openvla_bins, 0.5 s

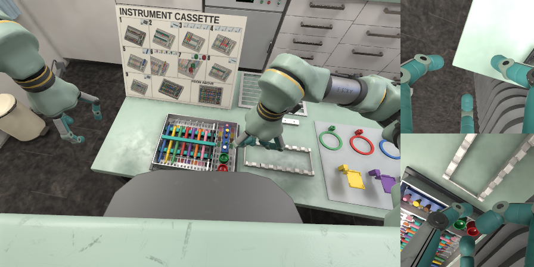R 153 27 532, 0 51 86, -7 86 -51, 10, tips 0 0 147, 17 10 108, -17 9 108. L -319 -25 493, 0 52 86, 76 -56 34, 69, tips 0 43 147, 37 -21 147, -37 -21 147. Base. Head 2 59. Camera 554, 0 -51 -86

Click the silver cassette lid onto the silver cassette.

82 130 149 128 133 135 18 128 128 128 128 128 128 128 128 128 127 128 128 128 128 128 124 128 128 128 128 128 128 128 128 128 128 128 128 128 128
